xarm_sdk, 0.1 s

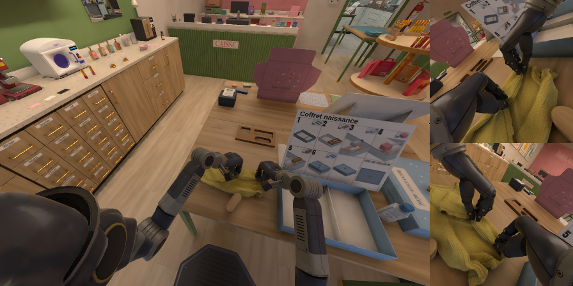R 476 -93 32, 9 21 -97, 90 40 17, 0, tips 15 38 125, 21 50 126, 6 49 126, -13 47 122, -28 49 110. L 478 7 27, 3 -23 -97, -77 62 -17, 0, tips 15 -38 126, 21 -53 126, 3 -53 126, -13 -47 122, -28 -49 110. Base. Head 14 48. Camera 109 20 620, 65 17 -74, 25 -97 0
right.set_servo_cartesian([475.6, -92.6, 32.0, 170.0, -8.7, 115.6])
right.set_gripper_position(0)
right.move_thumb(15.3, 38.3, 125.2)
right.move_index(21.3, 50.3, 125.6)
right.move_middle(5.8, 48.7, 126.0)
right.move_ring(-12.8, 46.8, 121.8)
right.move_little(-28.0, 48.7, 109.5)
left.set_servo_cartesian([478.1, 7.2, 27.2, -170.1, -8.8, -130.5])
left.set_gripper_position(0)
left.move_thumb(14.7, -38.1, 125.8)
left.move_index(21.1, -52.5, 126.3)
left.move_middle(2.8, -52.5, 125.9)
left.move_ring(-12.8, -47.3, 121.8)
left.move_little(-28.0, -49.1, 109.7)
base.move(0.0, 0.0, 0.0)
head.move(14.4, 47.6)

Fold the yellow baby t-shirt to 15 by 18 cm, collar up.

right.set_servo_cartesian([478.4, -93.2, 31.0, 170.8, -8.8, 115.5])
right.move_thumb(19.7, 77.1, 104.3)
right.move_index(18.7, 27.6, 114.8)
right.move_middle(4.8, 36.9, 119.4)
right.move_ring(-12.7, 46.8, 121.8)
right.move_little(-27.9, 49.1, 109.1)
left.set_servo_cartesian([482.4, 7.5, 26.6, -170.4, -8.9, -130.4])
left.move_thumb(20.1, -79.3, 104.0)
left.move_index(18.8, -29.5, 115.3)
left.move_middle(4.7, -40.4, 119.7)
left.move_ring(-12.6, -46.6, 121.1)
left.move_little(-27.9, -49.1, 109.7)
base.move(-0.2, -0.1, 0.0)
